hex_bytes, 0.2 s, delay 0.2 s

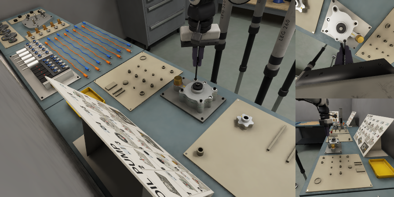R 119 397 546, -1 100 -1, -100 -1 7, 4. Base. Camera 527, -9 71 70, 99 13 0

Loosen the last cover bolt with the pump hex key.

8007F3800800800800FFF800800800
